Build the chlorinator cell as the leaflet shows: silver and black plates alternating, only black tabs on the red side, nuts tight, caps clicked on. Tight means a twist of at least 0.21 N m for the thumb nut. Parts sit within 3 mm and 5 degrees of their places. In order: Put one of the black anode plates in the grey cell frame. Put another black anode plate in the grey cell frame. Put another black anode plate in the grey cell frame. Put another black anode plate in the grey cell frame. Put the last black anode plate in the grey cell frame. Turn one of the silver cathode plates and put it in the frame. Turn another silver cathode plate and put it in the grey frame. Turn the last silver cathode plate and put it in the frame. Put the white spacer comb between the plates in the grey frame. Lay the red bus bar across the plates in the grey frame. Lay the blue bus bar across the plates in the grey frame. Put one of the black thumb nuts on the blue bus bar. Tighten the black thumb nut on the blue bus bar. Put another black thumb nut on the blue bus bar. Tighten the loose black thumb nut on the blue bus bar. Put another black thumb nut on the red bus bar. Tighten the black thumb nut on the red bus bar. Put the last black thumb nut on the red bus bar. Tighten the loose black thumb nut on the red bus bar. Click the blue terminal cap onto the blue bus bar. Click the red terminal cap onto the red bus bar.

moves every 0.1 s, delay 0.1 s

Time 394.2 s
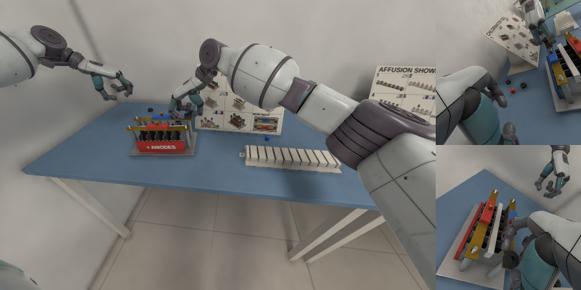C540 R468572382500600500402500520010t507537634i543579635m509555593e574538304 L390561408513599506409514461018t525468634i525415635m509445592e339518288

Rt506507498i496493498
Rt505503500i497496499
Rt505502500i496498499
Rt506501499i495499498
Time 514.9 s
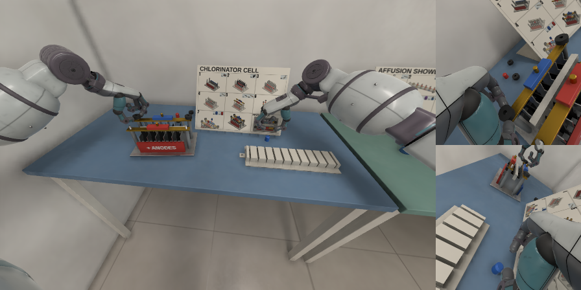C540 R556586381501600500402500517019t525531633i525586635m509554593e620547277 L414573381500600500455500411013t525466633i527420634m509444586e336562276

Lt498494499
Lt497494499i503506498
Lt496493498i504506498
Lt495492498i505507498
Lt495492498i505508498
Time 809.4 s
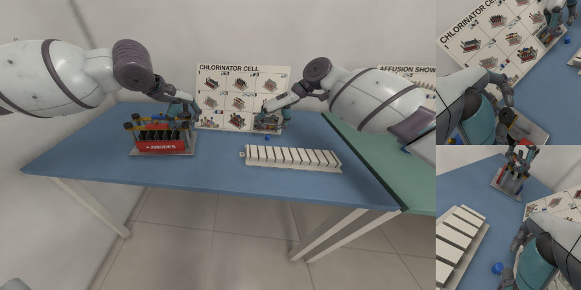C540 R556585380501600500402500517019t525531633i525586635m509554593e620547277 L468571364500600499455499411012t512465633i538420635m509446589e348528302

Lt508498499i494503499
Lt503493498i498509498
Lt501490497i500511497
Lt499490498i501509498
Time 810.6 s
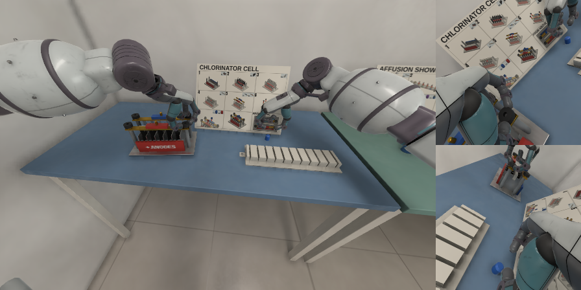C540 R556585380501600500402500517019t525531633i525586635m509554593e620547277 L468570364500600499455499411007t516463634i537424635m509446589e347528302

Lt499491497i499508497
Lt497496498i501501499
Lt494501499i503496500
Lt494502499i503495500
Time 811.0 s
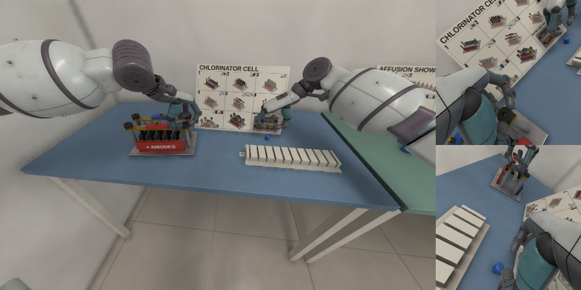C540 R556585380501600500402500517019t525531633i525586635m509554593e620547277 L468571364500600499455499411005t512462634i540427634m509446589e348528302

Lt500503500i498494501
Lt509505500i492493501
Lt514505500i486494500
Lt501500500i499500500
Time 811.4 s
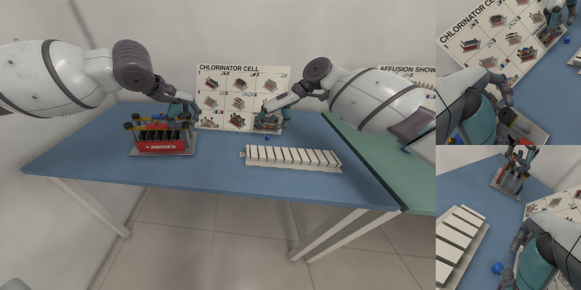C540 R556585380501600500402500517019t525531633i525586635m509554593e620547277 L468571364500600499455499411013t514466633i536419635m509446589e347528302

Lt498499500i502500500m500500501
Lt504502500i497497500m500500504
Lt509504500i491496500
hold
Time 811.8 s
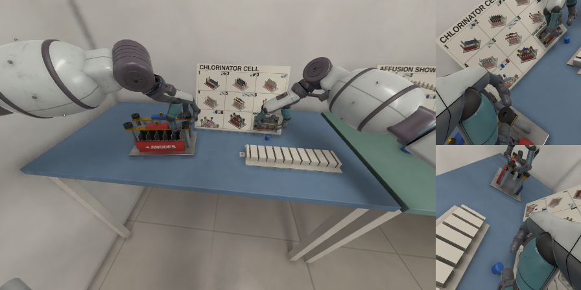C540 R556585380501600500402500517019t525531633i525586635m509554593e620547277 L468571364500600499455499411016t518467633i532416635m509446591e347528301

Lt504501500
Li498500500
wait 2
Lt500498500i500502500
Lt500495500i501505500
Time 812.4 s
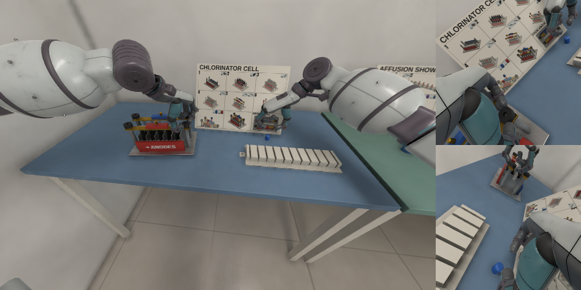C540 R556585380501600500402500517019t525531633i525586635m509554593e620547277 L468571364500600499455499411018t524469633i525415635m509446592e347528302

hold
Lt500501500i501505500
Li499500500
Lt500495497i500506497m500500499
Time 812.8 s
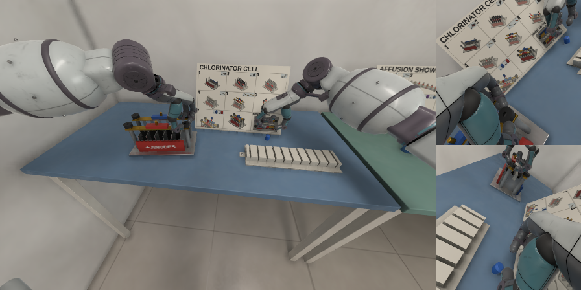C540 R556585380501600500402500517019t525531633i525586635m509554593e620547277 L468571364500600499455499411014t524467634i526420636m509446592e347528302

Lt501487495i502511494m500500496
Lt502482493i503515492
Lt502484494i503514494m500500496
Lt502483494i503515494m500500496
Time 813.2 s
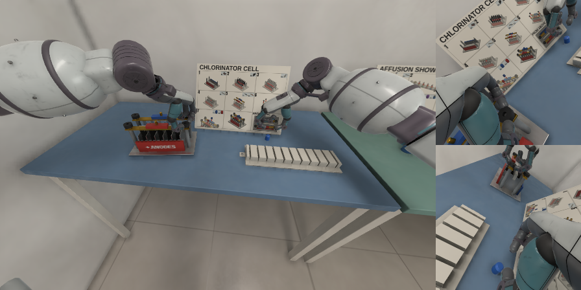C540 R556585380501600500402500517019t525531633i525586635m509554593e620547277 L468571364500600499455499411011t524465632i527421634m509446589e347528301

Li502515494m500500496
Lm500500496
Lm500500496
hold
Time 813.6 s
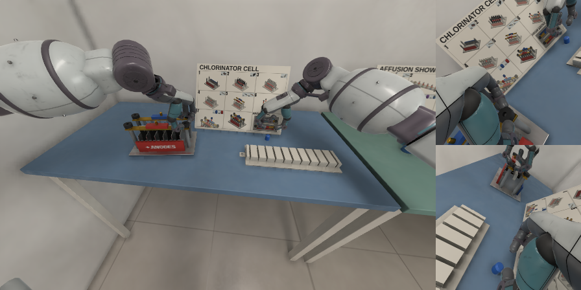C540 R556585380501600500402500517019t525531633i525586635m509554593e620547277 L468571364500600499454499411011t524465633i526422635m509446584e347528301

Lm500500496
hold
hold
Lm500498499
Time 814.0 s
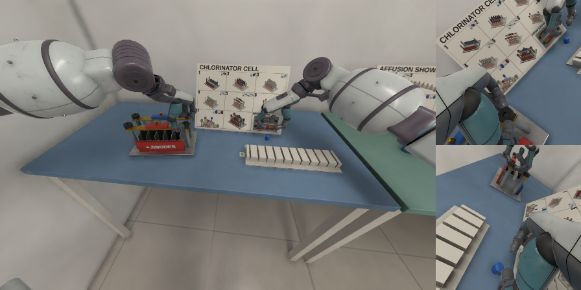C540 R556585380501600500402500517019t525531633i525586635m509554593e620547277 L468571364500600499454499411011t524465633i526422635m509446579e347528301

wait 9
L500500501500501500500
L501500501500503500500
L501500500500504500500
L500500500500504500500
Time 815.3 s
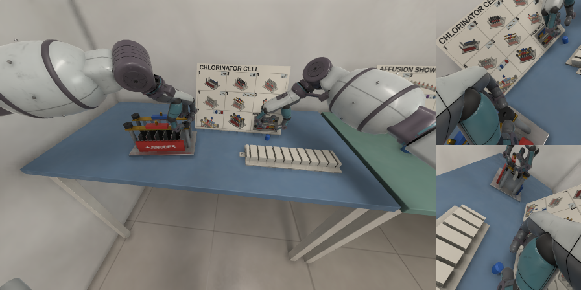C540 R556585380501600500402500517019t525531633i525586635m509554593e620547277 L468571364500600500452499412012t524465633i526422635m509444579e347528301

L500500500500504500500
L500500500500504500500
L501499501500504500500
L501499501500504500500
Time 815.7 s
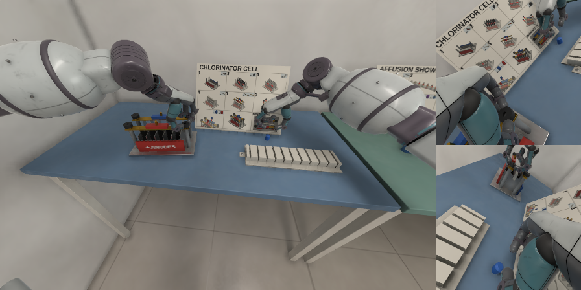C540 R556585380501600500402500517019t525531633i525586635m509554593e620547277 L468571364500600500447500415012t525465633i526422635m509444579e347528300

L501500500500504500500
L500500500500504500500
L501500500500505500500
L501500500500505500500
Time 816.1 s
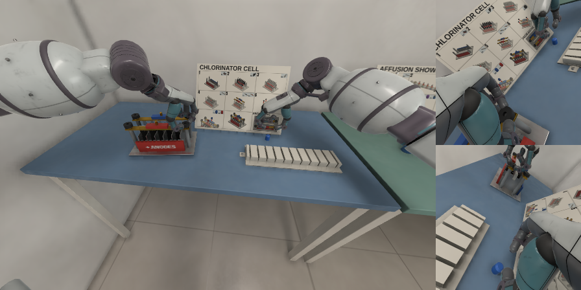C540 R556585380501600500402500517019t525531633i525586635m509554593e620547277 L468571364500600500443500418011t526465633i526422635m509444579e346528300

L501500500499504500500
L501500500499504500500
L501500500500505500500
L501500500500505500500
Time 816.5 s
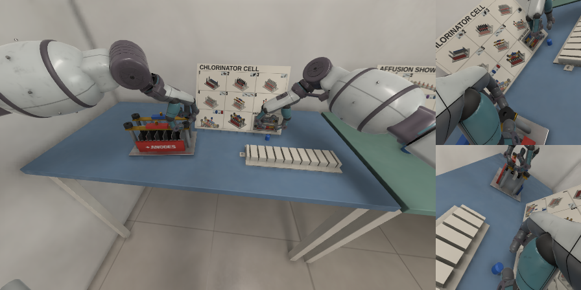C540 R556585380501600500402500517019t525531633i525586635m509554593e621547277 L468571364500600500438499421011t526465633i526422635m509444579e346529300

L501500500500504500500
L501500500500504500500
L501500500500505500500
L501499500500505500500
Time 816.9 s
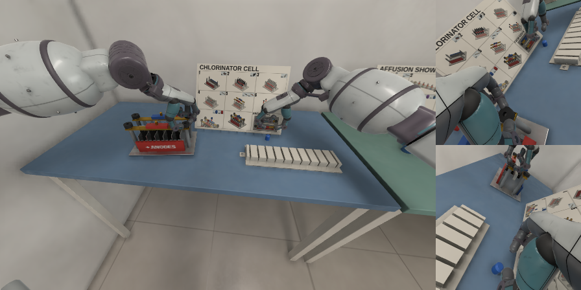C540 R556585380501600500402500517019t525531633i525586635m509554593e621547277 L468571364500600500434500425011t527465633i526422635m509444579e346529299

L500499500499505500500
L500499500499505500500
L501499500500505500500
L501499500500504500500
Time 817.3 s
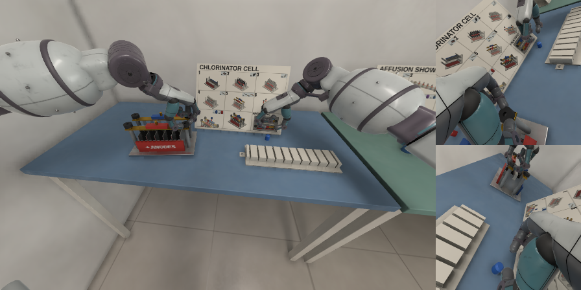C540 R556585380501600500402500517019t525531633i525586635m509554593e620547277 L468571364500600500429500430011t527464633i526422635m509444579e346529299

L500499500500503500500t497485493
L500499500500503500500
hold
L500499501500502500500
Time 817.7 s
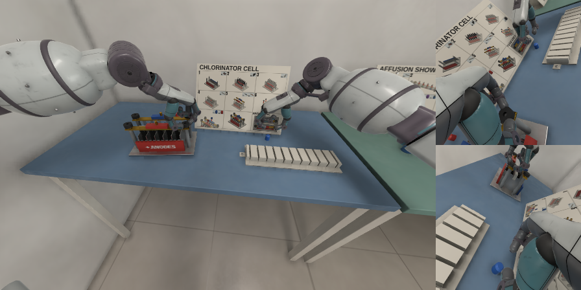C540 R556585380501600500402500517019t525531633i525586635m509554593e620547277 L468571364500600500426500433011t528464633i526422635m509444579e345529299

L500499501500502500500
L501499500500503500500
hold
L500499500499502500500
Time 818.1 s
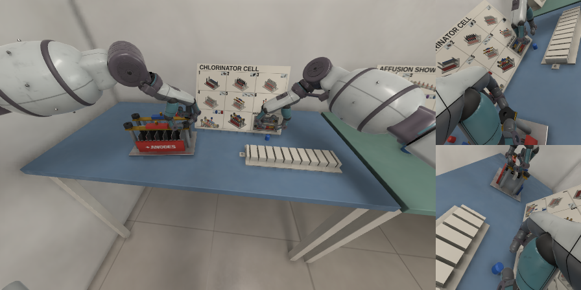C540 R556585380501600500402500517019t525531633i525586635m509554593e620547277 L468571364500600500425500434011t528464633i526422635m509444579e345529299

L500499500499502500500
hold
L500499500500502500500
L500499500500503500500t496485493i503516492
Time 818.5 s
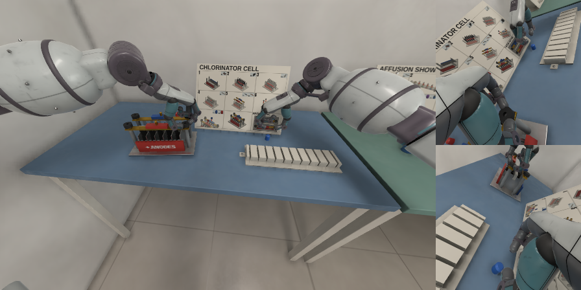C540 R556585380501600500402500517019t525531633i525586635m509554593e620547277 L468571364500600500424500435011t528464633i526422635m509444579e345529299

L501500500500504500500
L501500500500505500500
L501500501500505500500
L501500501500505501500
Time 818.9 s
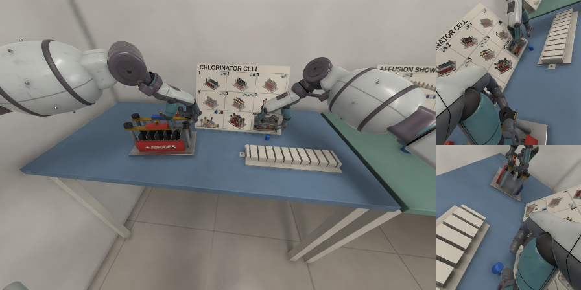C540 R556585380501600500402500517019t525531633i525586635m509554593e620547277 L468571364500600500421500438011t527464633i526422635m509444579e345529299

L500500500499505501500
L500500500499505500500
L501500500500505500500
L501500500500505500500
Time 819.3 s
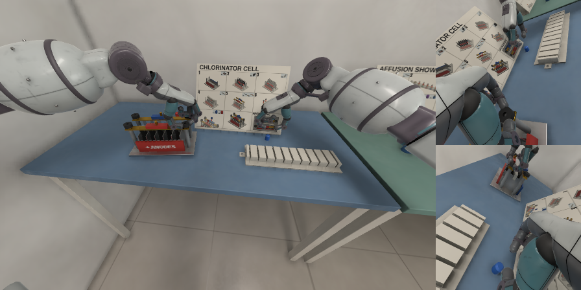C540 R556585380501600500402500517019t525531633i525586635m509554593e620547277 L468571364500600500418499443011t527465633i526422635m509444579e346529299

L501500500500505500500
L501500500499505500500
L500500500499505500500
L500500500500506500500
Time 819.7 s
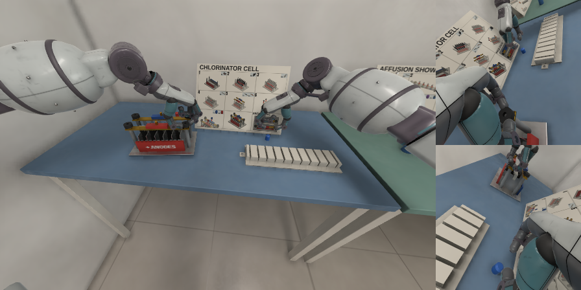C540 R556585380501600500402500517019t525531633i525586635m509554593e620547277 L468571364500600500415500448011t527465633i526422635m509444579e346530299

L500500500500506500500
L501500500500505500500
L501500500500505501500
L501499500500505501500
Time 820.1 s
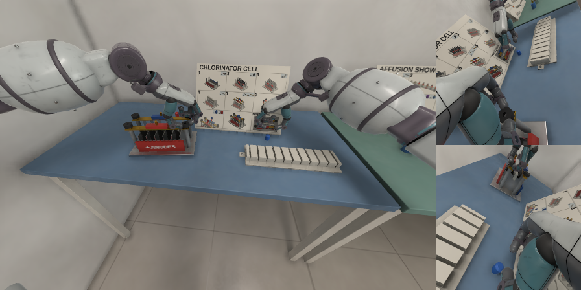C540 R556585380501600500402500517019t525531633i525586635m509554593e620547277 L468571364500600500412500453011t527465633i526422635m509444579e346530300

L501500500499505500500
L500500500499505500500
L500500500500505500500t495485493
L500500500500505500500
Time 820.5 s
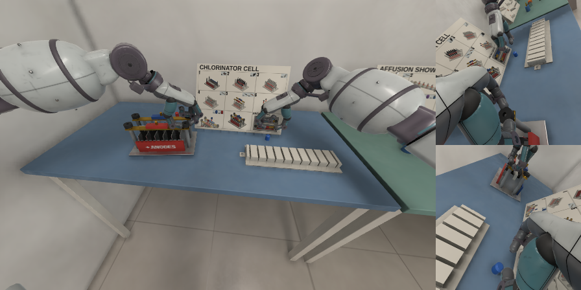C540 R556585380501600500402501517019t525531633i525586635m509554593e620547277 L469571364500600500409500458011t527465633i526422635m509444579e346530300

L500500500500506500500e502496502
L500500501500506500500
hold
L500500500499503500500
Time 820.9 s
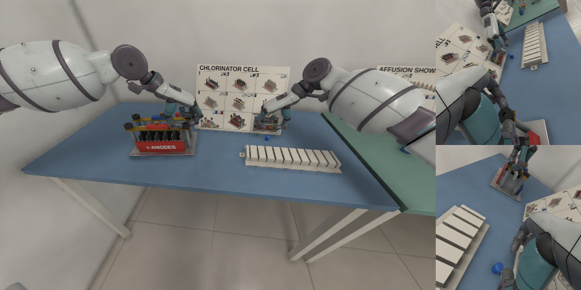C540 R556585380501600501402500517019t525531633i525586635m509554593e620547277 L469571365500600500407500464011t526465633i526422635m509444579e347530301

hold
L500500501500503501500
hold
L500500501500502500500
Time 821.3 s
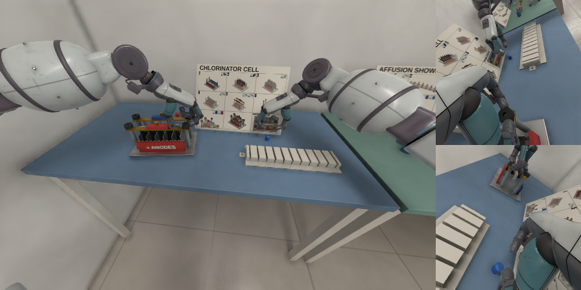C540 R556585380501600500402500517019t525531633i525586635m509554593e620547277 L469571365500600500406500467011t525465633i526422635m509444579e347530301

L500500501499502500500
L500500500499503500500
L500500500500503500500
L500500500500503500500
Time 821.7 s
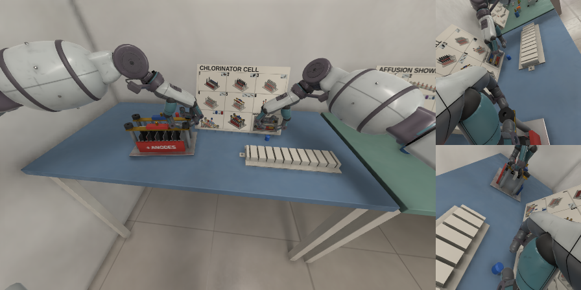C540 R556585380501600500402500517019t525531633i525586635m509554593e620547277 L469571365500600500405500468011t525465633i526422635m509444579e347530301

hold
L501500501500503500500
L501500501500504500500
L501500500500505500500
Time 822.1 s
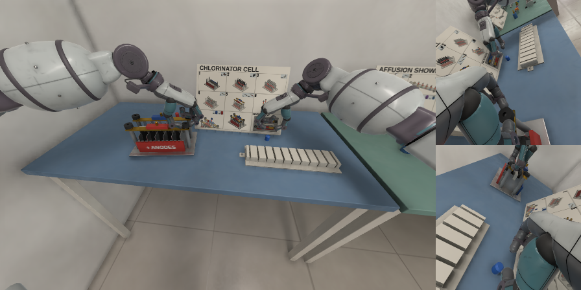C540 R556585380501600500402500517019t525531633i525586635m509554593e620547277 L469571365500600500405500470011t525465633i526422635m509444579e347530301

L501500501500505501500
L501500501499505501500
L501500501499506500500
L501500500500506500500
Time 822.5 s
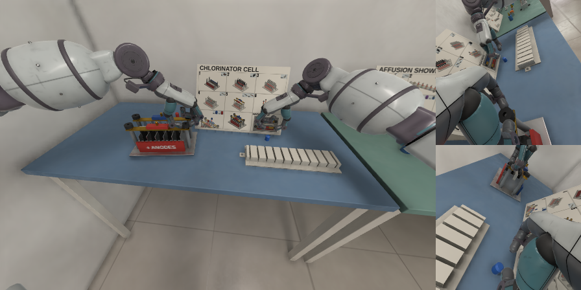C540 R556585380501600500402500517019t525531633i525586635m509554593e620547277 L469571365499600500403499475011t525465633i526422635m509444579e348530302

L501500500500506500500
L501500500500505500500
L501499500500505500500
L501499500500506501500
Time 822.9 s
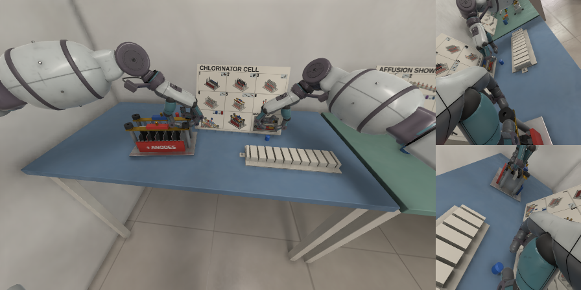C540 R556585380501600500402501517019t525531633i525586635m509554593e620547277 L469571365500600500402500481011t525465633i526422635m509444579e348530303

L501499500499506501500
L501499500499506500500
L501500500500505500500
L501500500500505500500
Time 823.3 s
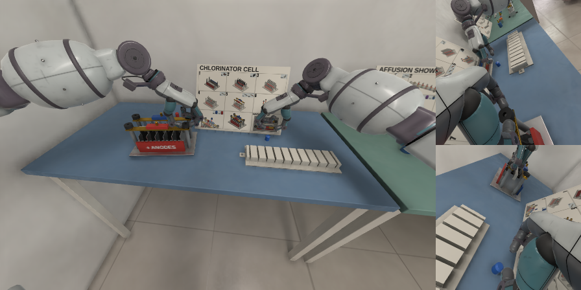C540 R556585380501600500402501517019t525531633i525586635m509554593e620547277 L469571364500600500401500487011t525465633i526422635m509444579e349530304

L501500500500506500500
L501500501500506500500
hold
L501500500499503501500
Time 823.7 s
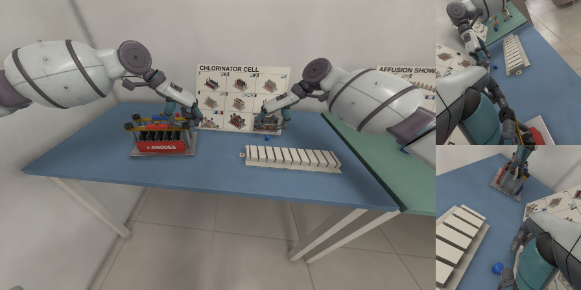C540 R556585380501600500402501517019t525531633i525586635m509554593e620547277 L469571365500600501400500493012t526465633i526422635m509444579e350531305

L500500500500500500500
hold
hold
hold
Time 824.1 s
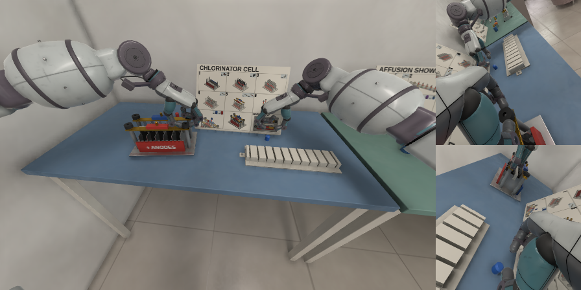C540 R556585380501600500402500517019t525531633i525586635m509554593e620547277 L469571365500600501400501492012t525465633i526422635m509444579e350531304

hold
hold
hold
hold
hold
hold
hold
Lt495485494i503517491
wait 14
Lt497491496i502511495
Rt500503499i500498500m500500499 Lt499498499i500502499
Rt500501500i500500501m500500501 Lt500501500i500499500
Rt500501500i500499500m500500501
Rt500504499i501497499m500500498 Lt499501500
Rt499499500i500499500m499500500 Lt499501500i500500499
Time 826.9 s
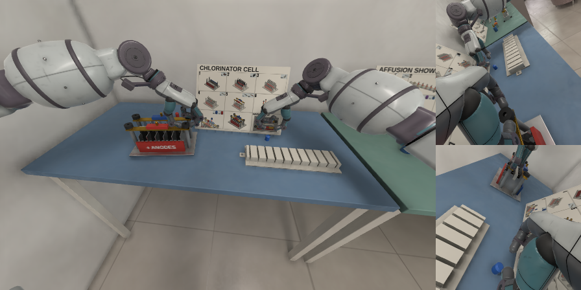C540 R556585380501600500402500517017t525532633i525585635m509554593e620547277 L469571365500600501400500493014t526466633i526420635m509444579e350531304

Rt500499500m500500501 Lt499504500i500497500
Rt500498501m500500501 Lt498505500i499494500m500501506
Lt498505500i499494500m500502509
Lt499501500i499497500m500502509
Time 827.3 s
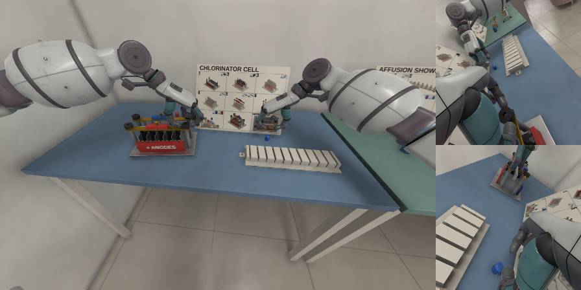C540 R556585380501600500402500517017t524532633i525584635m508554593e620547277 L469571365500600501400500494019t525470633i526417635m509444580e350531305

Lt500498500m500500507
Li500501500m500500505
L500497500
L501489500m500500502
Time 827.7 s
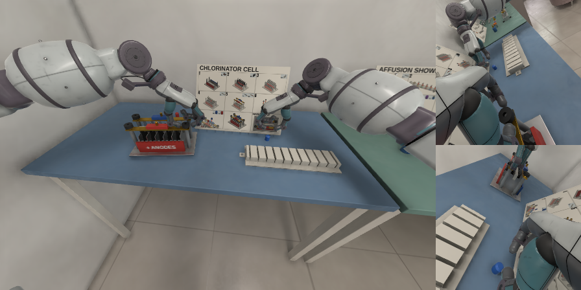C540 R556585380501600500402500517017t524532634i525584635m508554593e620547277 L469571365500600501400500494020t524470633i525414635m509446591e350531305

L500479502
L498470505500499500500
L493469512500497500500
L487479523500495500500
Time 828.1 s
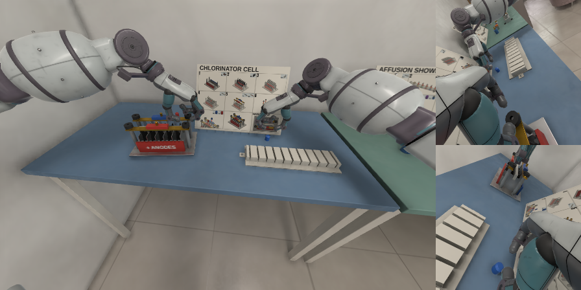C540 R556585380501600500402500517017t524532634i525584635m508554593e620547277 L469564365500600501400500493019t524469633i525414635m509446592e351529305

L482491533500494500500
L479499538499493500500e503497503
L479500539499492500500
L480499538500492501500
